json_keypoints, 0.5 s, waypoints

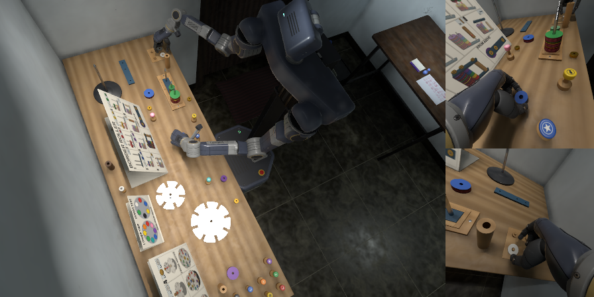R 332 -639 50, 4 17 -98, 98 -22 0, 25, tips 15 19 124, 15 75 125, 6 43 74, -10 40 66, -21 39 60. L 435 -106 21, -33 -26 -91, -61 80 0, 16, tips 15 -26 124, 15 -68 125, 6 -45 65, -10 -41 58, -22 -41 53. Base. Camera 656 430 1393, -26 -26 -93, -89 44 13
{"right": {"points": [327.4, -659.4, 168.0, 310.3, -634.1, 49.8, 354.6, -644.1, 50.0], "thumb": [15.1, 18.6, 124.4], "index": [14.9, 74.8, 125.4], "middle": [6.4, 43.4, 74.2], "ring": [-10.1, 40.2, 66.1], "little": [-21.2, 39.3, 59.5]}, "left": {"points": [474.4, -75.2, 129.5, 423.7, -91.7, 20.5, 445.4, -120.2, 20.6], "thumb": [14.6, -25.6, 124.5], "index": [15.4, -68.2, 125.4], "middle": [6.5, -44.6, 65.2], "ring": [-9.5, -41.0, 57.8], "little": [-21.6, -40.6, 52.6]}, "base": [0.0, 0.0, 0.000]}

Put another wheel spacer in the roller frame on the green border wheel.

{"right": {"points": [327.1, -659.3, 167.3, 310.0, -634.0, 49.0, 354.5, -644.1, 49.2], "thumb": [15.2, 18.4, 124.4], "index": [14.9, 74.6, 125.3], "middle": [6.4, 43.5, 74.4], "ring": [-10.1, 40.1, 65.7], "little": [-21.0, 39.3, 59.5]}, "left": {"points": [460.5, -112.5, 184.8, 414.4, -134.9, 75.8, 426.9, -151.4, 75.9], "thumb": [15.7, -32.6, 122.5], "index": [16.1, -62.3, 123.5], "middle": [6.5, -44.6, 65.1], "ring": [-10.5, -42.8, 57.0], "little": [-21.6, -41.6, 51.8]}}
